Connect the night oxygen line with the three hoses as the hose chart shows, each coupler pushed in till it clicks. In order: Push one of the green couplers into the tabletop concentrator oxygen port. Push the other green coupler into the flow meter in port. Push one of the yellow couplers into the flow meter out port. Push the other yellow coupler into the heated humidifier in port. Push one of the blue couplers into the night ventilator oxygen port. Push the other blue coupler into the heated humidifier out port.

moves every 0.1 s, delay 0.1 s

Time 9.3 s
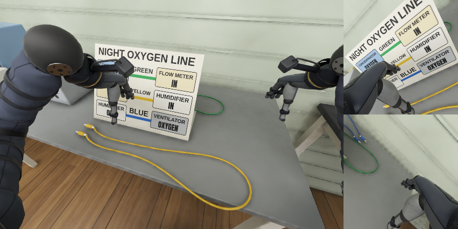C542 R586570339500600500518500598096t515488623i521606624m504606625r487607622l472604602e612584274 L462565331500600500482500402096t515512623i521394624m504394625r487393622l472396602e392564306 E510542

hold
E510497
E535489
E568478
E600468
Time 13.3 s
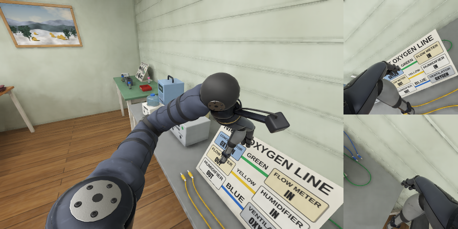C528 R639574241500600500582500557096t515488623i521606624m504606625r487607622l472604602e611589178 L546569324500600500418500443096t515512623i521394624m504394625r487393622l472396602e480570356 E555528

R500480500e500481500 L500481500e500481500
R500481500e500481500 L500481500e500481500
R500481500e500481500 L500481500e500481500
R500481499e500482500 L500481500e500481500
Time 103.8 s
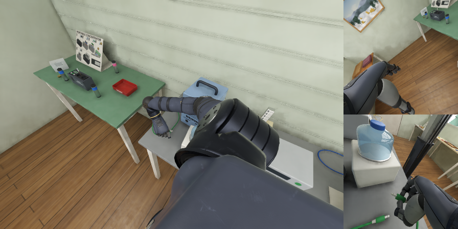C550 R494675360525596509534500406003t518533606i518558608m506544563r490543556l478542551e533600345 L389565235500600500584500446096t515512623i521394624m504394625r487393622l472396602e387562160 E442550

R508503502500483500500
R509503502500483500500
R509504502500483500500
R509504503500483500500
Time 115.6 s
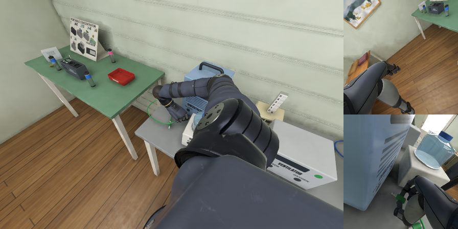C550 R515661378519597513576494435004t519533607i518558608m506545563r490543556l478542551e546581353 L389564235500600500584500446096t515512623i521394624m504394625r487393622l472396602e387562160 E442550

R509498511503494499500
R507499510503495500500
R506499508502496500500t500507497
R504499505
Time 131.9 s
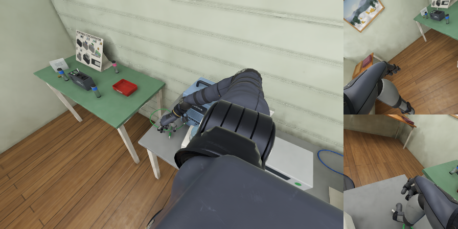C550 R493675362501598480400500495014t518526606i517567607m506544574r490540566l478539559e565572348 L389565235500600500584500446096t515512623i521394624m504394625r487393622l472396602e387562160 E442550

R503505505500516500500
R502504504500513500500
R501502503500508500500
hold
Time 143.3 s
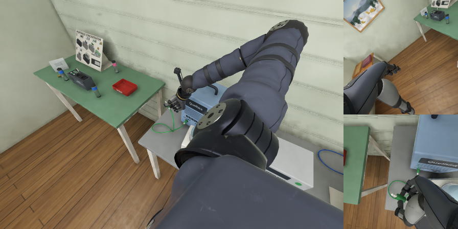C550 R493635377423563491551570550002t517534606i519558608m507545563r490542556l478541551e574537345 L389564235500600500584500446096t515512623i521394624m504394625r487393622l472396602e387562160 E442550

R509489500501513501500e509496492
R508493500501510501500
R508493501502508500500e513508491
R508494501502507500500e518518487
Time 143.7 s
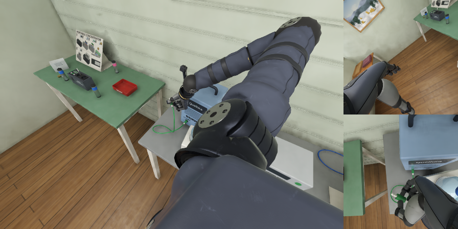C550 R497630378423563509561569538002t517534606i519558608m507545563r490542556l478541551e577534342 L389564235500600500584500446096t515512623i521394624m504394625r487393622l472396602e387562160 E442550

R506494501501507500500e519524486
R508494501501508500500e518526485
R506493501502507501500e516523486
R503497500501504501500
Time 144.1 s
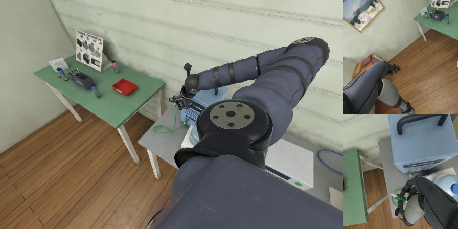C550 R501627379424562520565569533002t517534606i519558608m507545563r490542556l478541551e585543336 L389564235500600500584500446096t515512623i521394624m504394625r487393622l472396602e386562160 E442550

hold
hold
R499499501
hold
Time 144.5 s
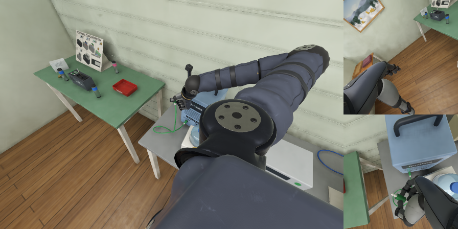C550 R501628379424562521565569532002t517534606i519558608m507545563r490542556l478541551e587547334 L389565235500600500584500446096t515512623i521394624m504394625r487393622l472396602e387563160 E442550

hold
hold
R505492502503502498500e506507494
R510485505506504497500e511512487
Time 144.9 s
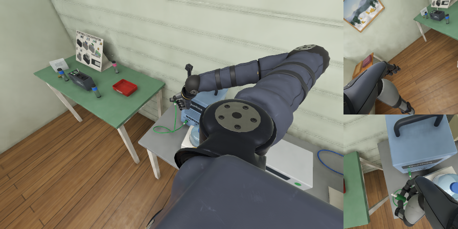C550 R501627379424562521565569532002t517534606i519558608m507545563r490542556l478541551e587547334 L389565235500600500584500446096t515512623i521394624m504394625r487393622l472396602e387563160 E442550

R515481506509506496500e514517482 Le499503502
R520481507511507495500e513522480
R523485508510510496500e512530478
R523492508507513498500e509537478
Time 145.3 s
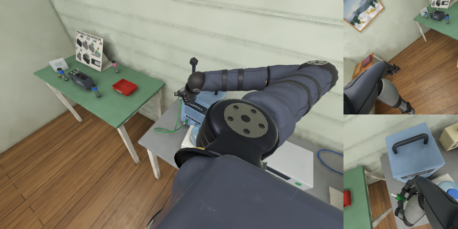C550 R509619382432563538573559534002t517534606i519558608m507545563r490542556l478541551e593554326 L389564235500600500584500446096t515512623i521394624m504394625r487393622l472396602e386563160 E442550

R523495506506514499500e506539478
R524495504505514498500e503536478
R527494503505515497500e502530480
R530493502504515496500e501523483
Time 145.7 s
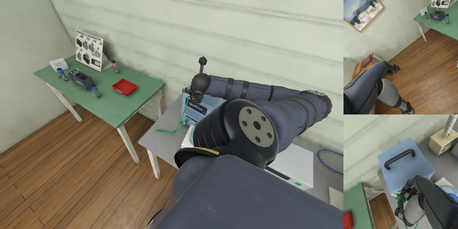C550 R520616385443560556581555523002t517534605i519558608m507545563r490542556l478541551e596570316 L389565235500600500584500446096t515512623i521394624m504394625r487393622l472396602e387563160 E442550

R531496500503514495500e500521485
R529497498503514494500e498519487
R528499496502514493500e496517489
R528500495501514492500e496515491
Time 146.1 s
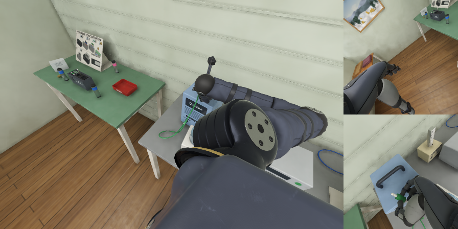C550 R534614386462561569588547507002t517534605i519558608m507545563r490542556l478541551e596579309 L389564235500600500584500446096t515512623i521394624m504394625r487393622l472396602e386563160 E442550

R529501493500514492500e497514492
R530502491499514493500e498512492
R530504489498514493500e498511490
R529507488497513494500e498510489
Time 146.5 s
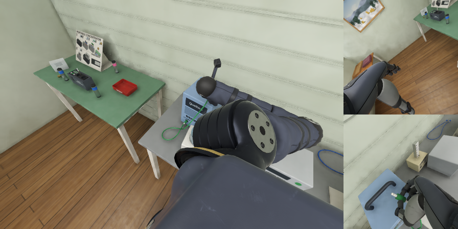C550 R548615382484565575592537488002t517534605i519558608m507545563r490542556l478541551e595585305 L389564235500600500584500446096t515512623i521394624m504394625r487393622l472396602e387563160 E442550

R527510487496513495500e497511488
R527512485496513495500e497511488
R527511484495512495500
R526510482494510495500
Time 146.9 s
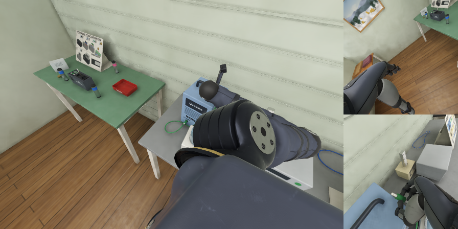C550 R561620376504570572590528468002t517534605i519558608m507545563r490542556l478541551e594590299 L389565235500600500584500446096t515512623i521394624m504394625r487393622l472396602e387563160 E442550

R525510481493509495500
R525512481492508495500
R523515482491506496500
R521518483490505496500e505493492
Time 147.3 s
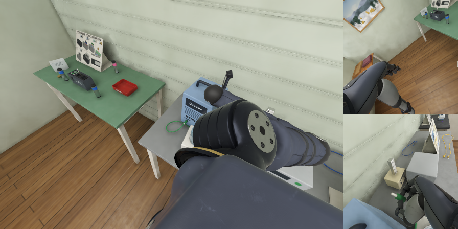C550 R571624368516575564588519456002t517534605i519558608m507545563r490542556l478541551e595590294 L389564235500600500584500446096t515512623i521394624m504394625r487393622l472396602e387563160 E442550

R520520484489504496500
R519521485489504497500e505492497
R516518487490504498500
R511513491493502499500
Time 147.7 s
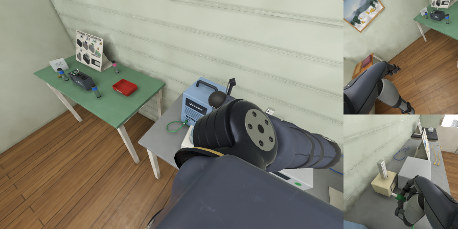C550 R581634360525584548585506447002t517534605i519558608m507545563r490542556l478541551e598587291 L389565235500600500584500446096t515512623i521394624m504394625r487393622l472396602e387563160 E442550

R505507495496501500500e502496500
R502502498
R500500500
hold
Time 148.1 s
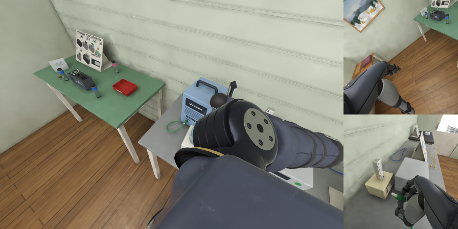C550 R584637358526586544584502446002t517534605i519558608m507545563r490542556l478541551e598585291 L389565235500600500584500446096t515512623i521394624m504394625r487393622l472396602e387563160 E442550

R500500499
R503501497497500500500
R507503494494501500500
R511505491491501501500e505488501
R514506489489501501500e508479504
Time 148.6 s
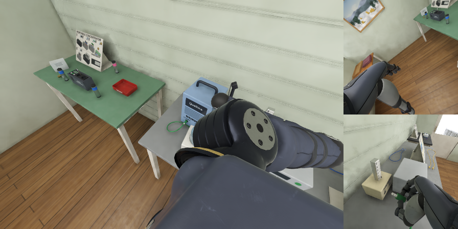C550 R586638356526589538583499445002t517534605i519558608m507545563r490542556l478541551e599585290 L389565235500600500584500446096t515512623i521394624m504394625r487393622l472396602e387563160 E442550

R515506489488501501500e508477507
R515506489488501501500e507478508
R514506489488501501500e506479509
R514506490488501501500e505480510
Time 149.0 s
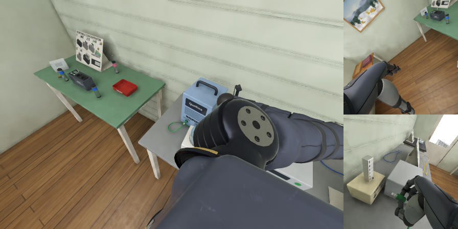C550 R592641350525594521583491445002t517534605i519558608m507545563r490542556l478541551e602576293 L389565235500600500584500446096t515512623i521394624m504394625r487393622l472396602e387563160 E442550

R512505491489501501500e503484509
R508503493492501501500e502488507
R504502496
hold
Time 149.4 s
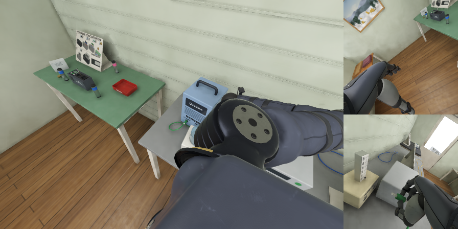C550 R596643346524597508582484445002t517534605i519558608m507545563r490542556l478541551e603568296 L389564235500600500584500446096t515512623i521394624m504394625r487393622l472396602e386563160 E442550

hold
hold
R500501500 L500502500
R500507500e500506500 L500507500e500505498
R500514500e500513500 L500514500e500512499
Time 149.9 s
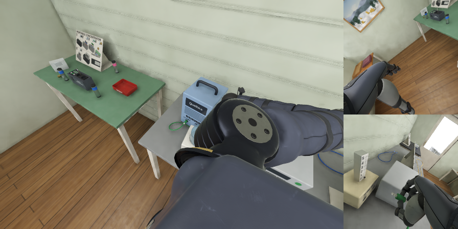C550 R596643346524597508582484445002t517534605i519558608m507545563r490542556l478541551e603568297 L389565235500600500584500446096t515512623i521394624m504394625r487393622l472396602e387563160 E442550

R500520500e500519500 L500520500e500519499
R500525500e499522501 L500525500e501523498
R500525500e499522501 L500525500e501523498
R500521500e500520500 L500521500e500521499
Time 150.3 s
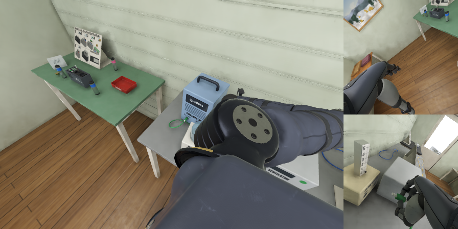C550 R597645346524597508582484445002t517534605i519558608m507545563r490542556l478541551e603567297 L389566235500600500584500446096t515512623i521394624m504394625r487393622l472396602e387562159 E442550

R499520500e500521500 L500521500e500521500
R499520500e500521500 L500520500e500521500
R500519500e500520500 L500519500e500519500
R500518500e500519499 L500518500e500519500
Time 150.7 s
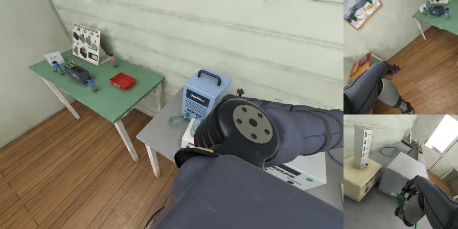C550 R596645346524597508582484445002t517534605i519558608m507545563r490542556l478541551e603568297 L389566235500600500584500446096t515512623i521394624m504394625r487393622l472396602e387562159 E442550

R500517500e500518500 L500518500e500518500
R500518500e500518500 L500518500e500518500
R500518500e500518500 L500517499e500518500
R500516500e501517499 L500516500e499517501
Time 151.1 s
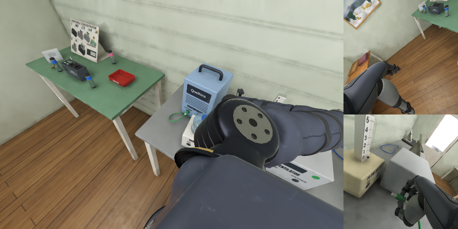C550 R596645346524597508582484445002t517534605i519558608m507545563r490542556l478541551e603568297 L389567235500600500584500446096t515512623i521394624m504394625r487393622l472396602e387563159 E442550

R500511500e501515498 L500511500e498514503
L500504500
hold
hold
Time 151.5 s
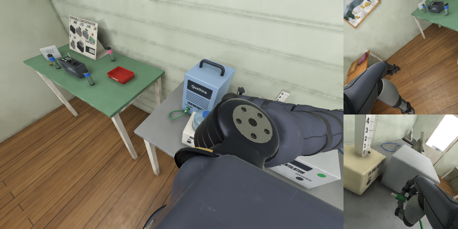C550 R596643346524597508582485445002t517534605i519558608m507545563r490542556l478541551e603568297 L389565235500600500584500446096t515512623i521394624m504394625r487393622l472396602e387562160 E442550

hold
hold
R500501500
R502503500499500500500
R503504500e500497506
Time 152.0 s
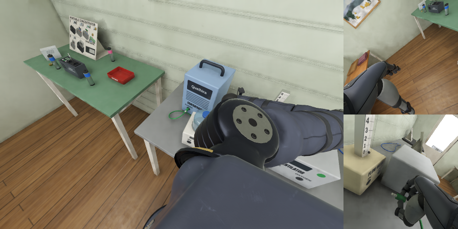C550 R596644346524597508582484445002t517534605i519558608m507545563r490542556l478541551e603569297 L389565235500600500584500446096t515512623i521394624m504394625r487393622l472396602e387563160 E442550

R503504501498501499500
R503503501e499497508 L500500500
R503504502499501499500
R504504501499501499500e498496508
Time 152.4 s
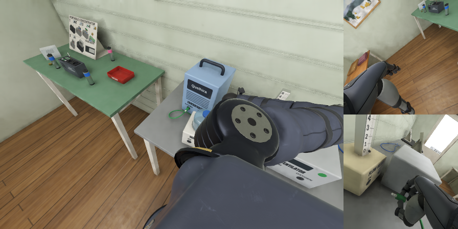C550 R598644346525597505581482445002t517534605i519558608m507545563r490542556l478541551e603566299 L389564235500600500584500446096t515512623i521394624m504394625r487393622l472396602e386562160 E442550

R504504501498501499500
R504504501
R503504502499501500500
R504504502498501499500
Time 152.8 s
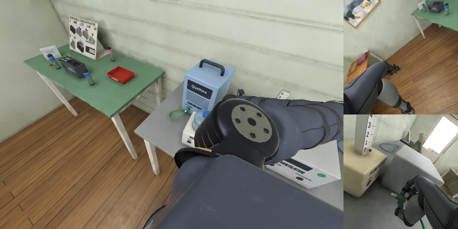C550 R600647347526597503580480444002t517534605i519558608m507545563r490542556l478541551e602566302 L389565235500600500584500446096t515512623i521394624m504394625r487393622l472396602e387562160 E442550

R504504502498501499500
R503504502499501499500
R503504502499501499500
R504504502498501499500
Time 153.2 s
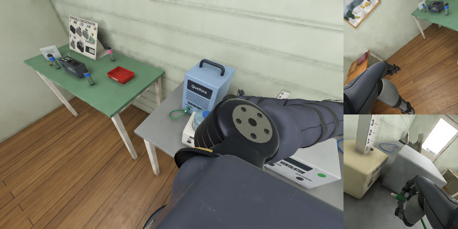C550 R601649348527596500579478443002t517534605i519558608m507545563r490542556l478541551e602567304 L389564235500600500584500446096t515512623i521394624m504394625r487393622l472396602e387562160 E442550

R504503502
R504503502499501499500
R504504502498501499500
R504504502498501499500
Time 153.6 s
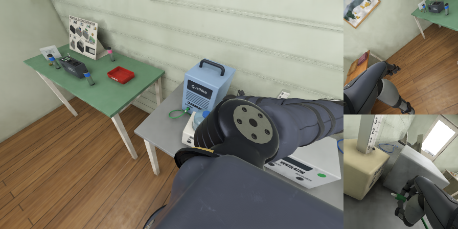C550 R603650348528596498578476443002t517534605i519558608m507545563r490542556l478541551e601568306 L389564235500600500584500446096t515512623i521394624m504394625r487393622l472396602e387562160 E442550

R504503502498501499500
R504503502
R504503502499501499500
R504503502
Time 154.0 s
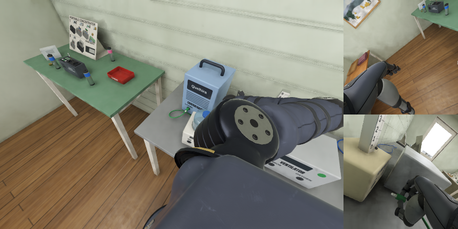C550 R605652349529595495577473442002t517534605i519558608m507545563r490542556l478541551e600569308 L389564235500600500584500446096t515512623i521394624m504394625r487393622l472396602e387562160 E442550

R504503502
R504503502499500500500
R504503502
R504503502
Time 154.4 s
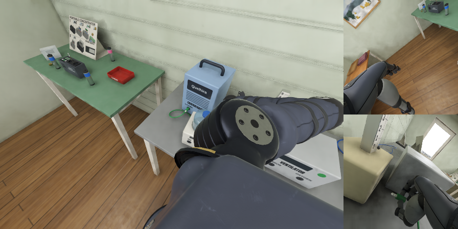C550 R606653350530595493576472442002t517534605i519558608m507545563r490542556l478541551e599569310 L389564235500600500584500446096t515512623i521394624m504394625r487393622l472396602e387562160 E442550

R504503503t502509496l500501500
R504502503
R503502503e498506500
R504502503
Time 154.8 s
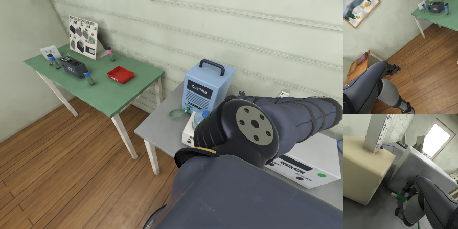C550 R608654351530595493576471442002t518534606i519558608m507545563r490542556l478542551e599570310 L389564235500600500584500446096t515512623i521394624m504394625r487393622l472396602e387562160 E442550

R504502503
R504503503
R504503504
R504502504
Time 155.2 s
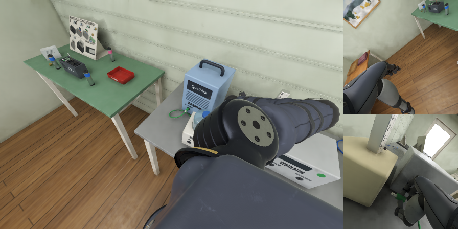C550 R610656353530595493576472442002t518534606i519558608m507545563r490542556l478542551e598572311 L389565235500600500584500446096t515512623i521394624m504394625r487393622l472396602e387563160 E442550

R504501504
R504501503
hold
R501500500
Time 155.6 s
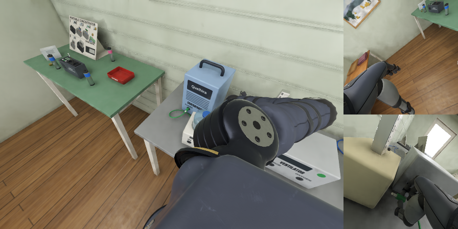C550 R612657354530595493576471442002t518534606i519558608m507545563r490542556l478542551e597572312 L389565235500600500584500446096t515512623i521394624m504394625r487393622l472396602e387563160 E442550

hold
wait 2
R501500502
R503500503
R503499504
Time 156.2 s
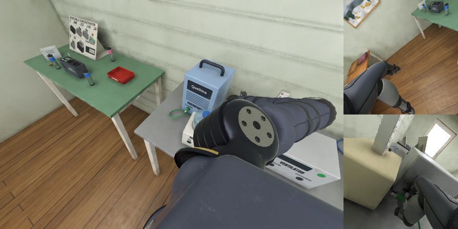C550 R613657355530595493576471442002t518534606i519558608m507545563r490542556l478542551e597572312 L389565235500600500584500446096t515512623i521394624m504394625r487393622l472396602e387563160 E442550

R503499503
R503500503500501500500
R502500503
R502499503
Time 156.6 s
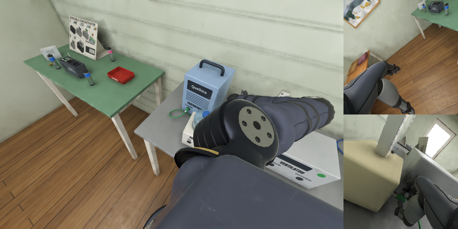C550 R614657356530595493576471441002t518534606i519558608m507545563r490542556l478542551e597572313 L389565235500600500584500446096t515512623i521394624m504394625r487393622l472396602e387563160 E442550

R502499503
R502500502
R501500502
R501500502
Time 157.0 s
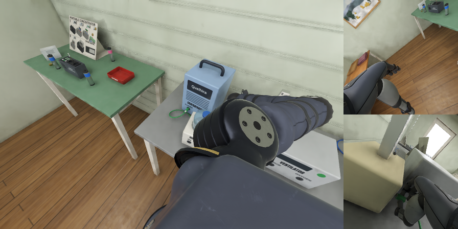C550 R615657357530595492576471441002t518534606i519558608m507545563r490542556l478542551e597572313 L389565235500600500584500446096t515512623i521394624m504394625r487393622l472396602e387563160 E442550

hold
R501500501
hold
R501500501
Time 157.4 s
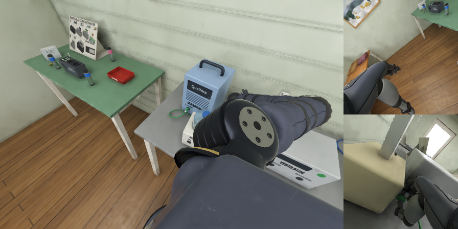C550 R615657358530595492576471441002t518534606i519558608m507545563r490542556l478542551e596572314 L389565235500600500584500446096t515512623i521394624m504394625r487393622l472396602e387563160 E442550

R502500501
R502500502
hold
R502500501
